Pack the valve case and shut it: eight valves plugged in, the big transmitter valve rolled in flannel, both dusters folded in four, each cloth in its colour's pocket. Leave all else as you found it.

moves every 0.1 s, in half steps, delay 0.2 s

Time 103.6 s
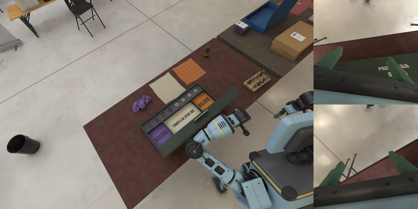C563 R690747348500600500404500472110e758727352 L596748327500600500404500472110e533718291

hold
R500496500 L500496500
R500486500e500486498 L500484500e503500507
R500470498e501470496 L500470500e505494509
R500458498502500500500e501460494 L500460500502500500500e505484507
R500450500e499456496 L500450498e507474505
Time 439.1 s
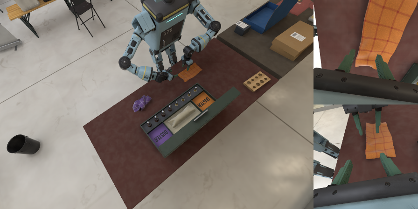C563 R516786478564551558568498427069e413725461 L543793496499600499561500421051e604725546

R496500499507508495500 L489508496
R500500500502502500504 L496502499500500500504
R500500500500500500500
R500500500500500500497 L500500500500500500497
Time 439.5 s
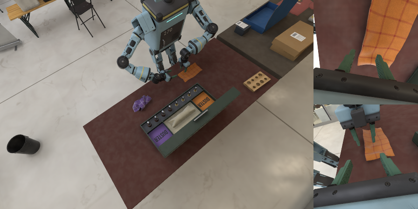C563 R515785477572542555561500421069e409726464 L539796495500600500561500421052e598727542

hold
hold
hold
L496506499
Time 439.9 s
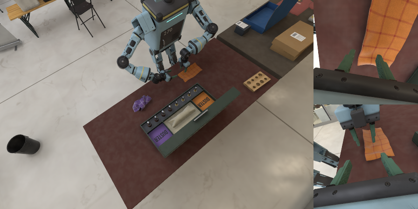C563 R515785477572542555561500421073e409726464 L539796495500600500561500421052e598727542

L492512499500500500495
L488518500
L484522499498502498497
L486526500
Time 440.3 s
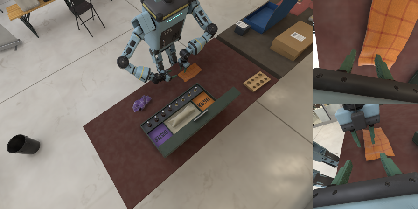C563 R515785477572542555561500421070e409726464 L538798494500600500561500421047e597728542

L492526501498500500500
L496522499
L498520500
L500518500
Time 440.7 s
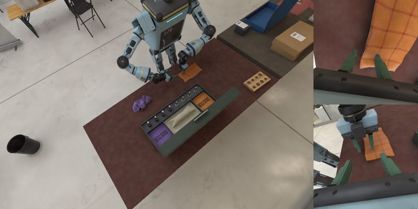C563 R515785477572542555561500421070e409726464 L535804494501600499561498421044e593731542

L500516500
L500512500
L500510500
L500508500
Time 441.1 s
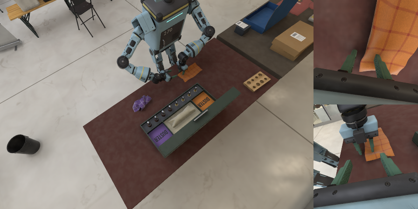C563 R515785477572542555561500421070e409726464 L535807494501600499561498421044e593733542

L500506500500500498495
L502506498
L505504497500500500490
L505504497
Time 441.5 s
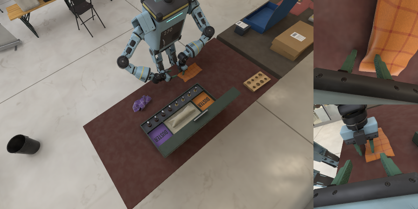C563 R515785477572542555561500421070e409726464 L535808494502600498561498421044e592733542

L507504495500500500485
L505504497
L505504497500498500495
L505504495
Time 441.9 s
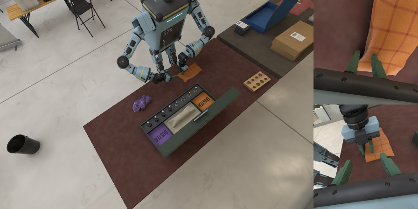C563 R515785477572542555561500421070e409726464 L536808493502600498560497420029e592733542

L505504497500500498495
L507504495
L505504495498500500495
L505504495
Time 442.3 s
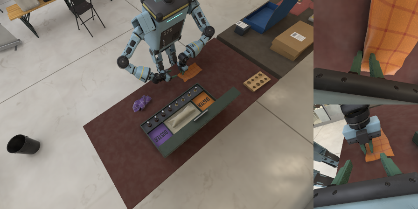C563 R515785477572542555561500421070e409726464 L536808492503600497561496421019e592733542

L505504497498500498496
L507504495
L507504495500500500497
L507504493
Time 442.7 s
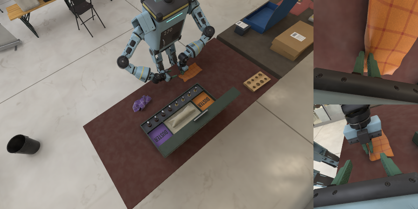C563 R515785477572542555561500421070e409726464 L537808492503600496560495421010e592733542

L507504493
hold
L505504495
L505504495
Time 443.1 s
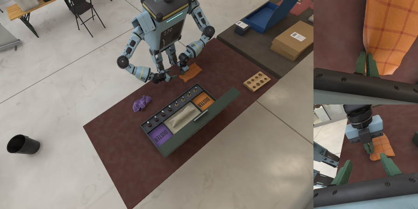C563 R515785477572542555561500421070e409726464 L538808491503600496560495420005e592733542

hold
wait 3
L504500499
L504496499
L502488498500498500495
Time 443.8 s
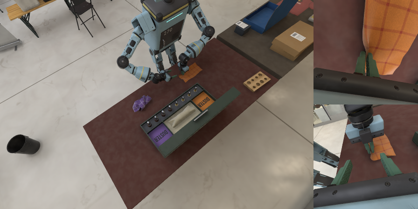C563 R515785477572542555561500421070e409726464 L538808490503600496560495420005e592733542

L500480498
L502470498502500500500e507478493
L507462497504500503500
L509458497504500503500
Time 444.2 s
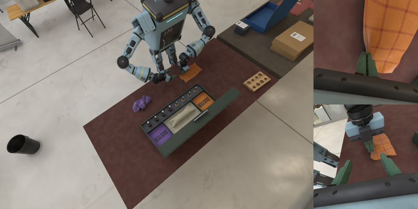C563 R515785477572542555561500421070e409726464 L538805490503600496561495421002e593732542

L509458497504500503500
L507458497504500503500
L507458497504500503500
L509458497
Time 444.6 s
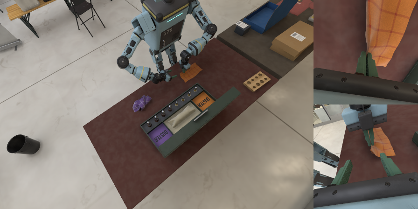C563 R515785477572542555561500421070e409726464 L540796489501600499561498421002e596727541

L513460496
L513460496
L515460497
L517460497
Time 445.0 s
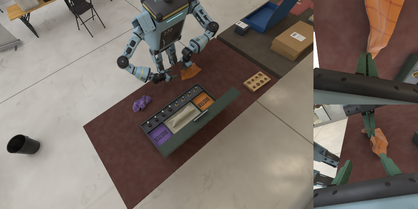C563 R515785477572542555561500421070e409726464 L542787489500600500561500421002e598722541

L516462499
L512468500
L510476500e506480499
hold
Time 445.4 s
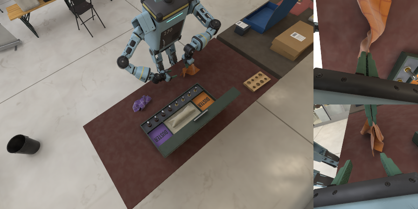C563 R515785477572542555561500421070e409726464 L546779488500600500561500421002e601718541

hold
hold
L500500500
hold
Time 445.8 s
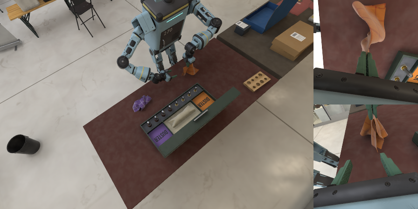C563 R515785477572542555561500421070e409726464 L547776488500600500561500421002e602715542

hold
hold
hold
hold
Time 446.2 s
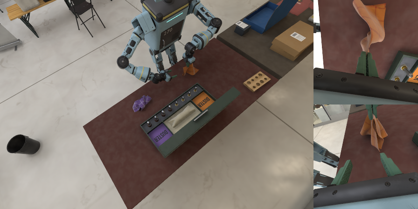C563 R515785477572542555561500421070e409726464 L547776488500600500561500421002e602715542

hold
hold
hold
hold
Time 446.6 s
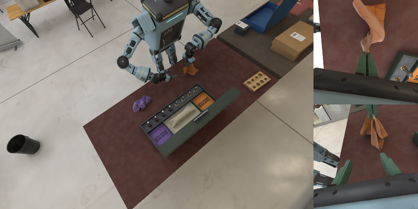C563 R515785477572542555561500421070e409726464 L547776488500600500561500421002e602715542

R513498496503500496503
R530498493506500491495
R546498492511500486500
R554498491513500482494e544540493
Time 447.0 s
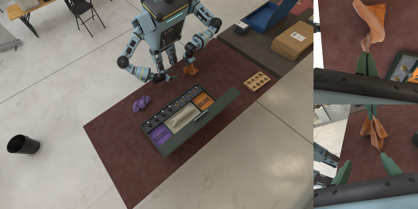C563 R516785477572541556561500421073e410727464 L547776488500600500561500421002e602715542

R558498496516500480500
R552498503514500480497
R545502512511500486500
R540504517508500491500
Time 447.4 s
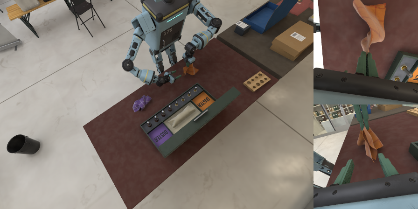C563 R527784476576526559561500421062e419736463 L547776488500600500561500421002e602715542

R535506520505502493500
R531506520503502494500
R525506519503500496500
R522504516500500498503
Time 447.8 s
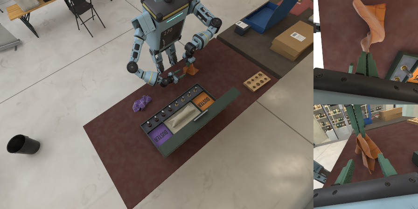C563 R536785479578516560561500421059e425743465 L547776488500600500561500421002e602715542

R520504514500500500500
R518502513500500500494
R514502511
R510502510
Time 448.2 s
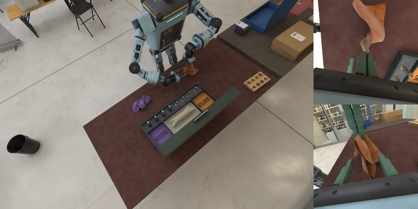C563 R541786483578514561561500421062e429746465 L547776488500600500561500421002e602715542

R505500505
hold
R500500500
hold
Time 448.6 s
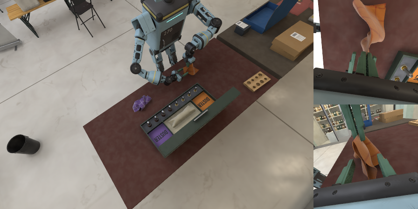C563 R543786484578514560561500421056e431747466 L547776488500600500561500421002e602715542

R500500500500500500486
hold
hold
hold
R500500500500500500486
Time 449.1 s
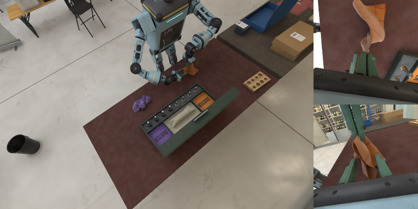C563 R543786485578514560561500421042e431747466 L547776488500600500561500421002e602715542

hold
hold
hold
R500500500500500500488
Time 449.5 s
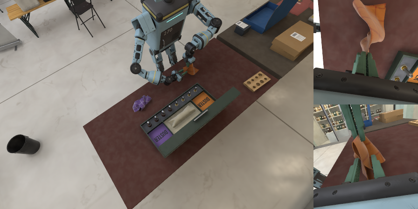C563 R543786485578514560561500421028e431747466 L547776488500600500561500421002e602715542

hold
R500500500500500500492
hold
hold
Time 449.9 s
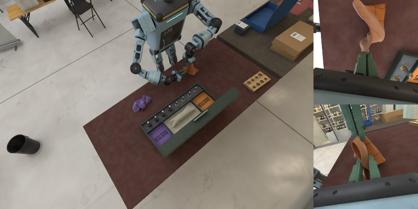C563 R543786485578514560561500421016e431747466 L547776488500600500561500421002e602715542

hold
R500500500500500500495
hold
hold
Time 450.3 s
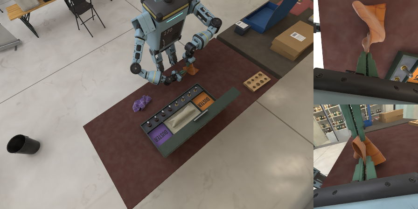C563 R543786485578514560561500421005e431747466 L547776488500600500561500421002e602715542

hold
hold
hold
hold
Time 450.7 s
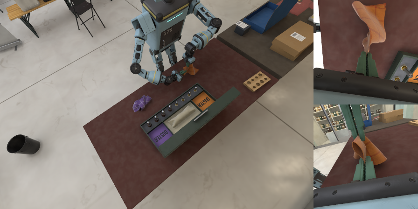C563 R543786485578514560561500421003e431747466 L547776488500600500561500421002e602715542

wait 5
L500500500500500500514
L500498500500500500512
hold
hold
L500496500500500500516
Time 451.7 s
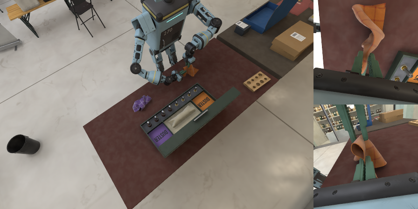C563 R543786485578514561561500421003e431747466 L547775488500600500561500421014e602715542

L502488500
L504476503
L506466503
L510460504
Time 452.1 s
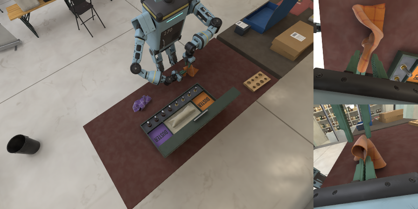C563 R543786485578514561561500421003e431747466 L547774488500600500561500421030e602715542

L515458505497500504500
L530462511492500509500
L556464518487500516500
L575468523486500520500
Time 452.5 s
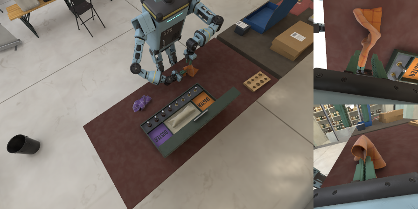C563 R543786484578514560561500421003e431747466 L549766489499600499561500421030e605711543

L583472525486500522500
L585482525486500520500e567504595
L587492525487500518500
R500498500499500504500 L587496523487500518500
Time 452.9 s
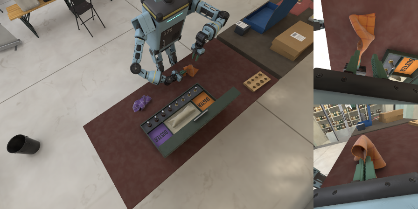C563 R543786485578514560561500421003e431747466 L564759494485598489561500421030e620711559

R500492500495500507500 L588498521487500518500
R502484500492500511500 L588498521487500518500
R504476501489500514500 L590500522487500518500
R504476503487500518500 L578500518487500516500
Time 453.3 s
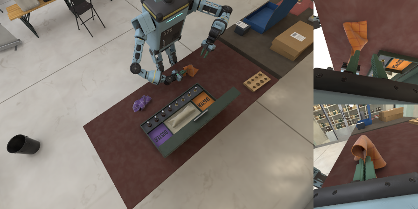C563 R543786485578517560561500421003e430746465 L582757499472594479561500421030e630714580

R504474503484500520500 L561498511490500512500
R504474503484500520500e510436463 L537498507495500507500
R506472503484500522500 L516500503
R506472503484500522500
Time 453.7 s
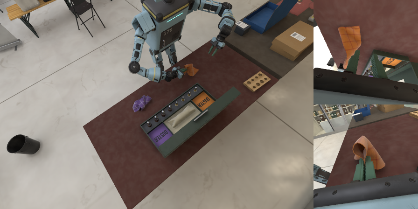C563 R544780485575532558561500421003e430736459 L599757503462587470561500421030e634716595

R506470503484498522500
R505470505484498524500
R505468505484500524500
R505468505482500523500
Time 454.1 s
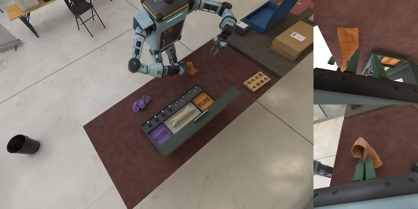C563 R545774486569550553561500421003e435721451 L601757503461587470561500421030e634716596

R505470505484500524500
R505470505484500524500
R506468503484500522500
R506468503482500521500e545432500
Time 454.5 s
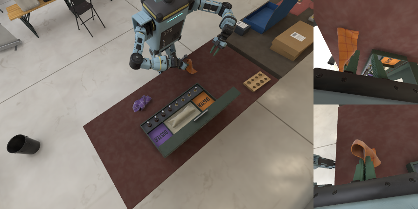C563 R546767487557569544561500421003e445701447 L601757503461587470561500421030e634716596

R502470502484500524500e544434504
R502470502484500524500
R502470502484500524500
R502470500482500521500
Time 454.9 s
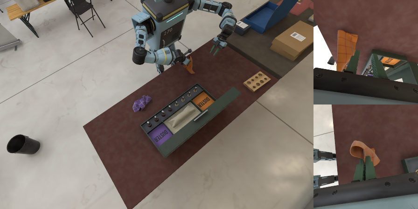C563 R547761487546581536561500421003e452691447 L601757503461587470561500421030e634716596

R504468501482500521500
R502468500484500524500
R500468500484500524500
R500468500482500521500
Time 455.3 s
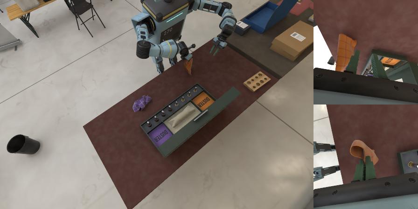C563 R547754488532592524561500421003e461680449 L601757503461587470561500421030e634716596

R500468500482500521500
R500470502484500522500
R500470502484500522500
R500470500484500520500e540460529
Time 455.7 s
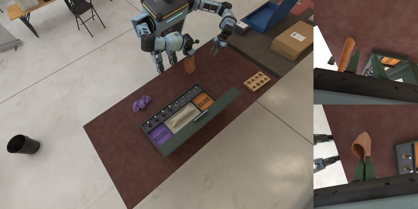C563 R547747488516598512561500421003e470670453 L601757503461587470561500421030e634716596

R498476500489500516500
R498486500492500511500
hold
hold
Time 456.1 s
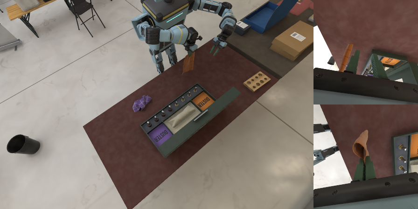C563 R547741488502600502561500421003e478663459 L601757503461587470561500421030e634716596

hold
hold
hold
hold
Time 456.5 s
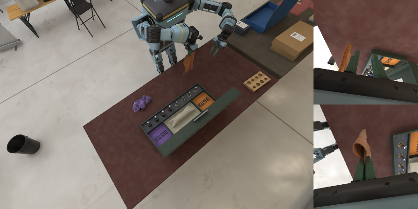C563 R547741488500600500561500421003e479662460 L601757503461587470561500421030e634716596

hold
hold
hold
hold
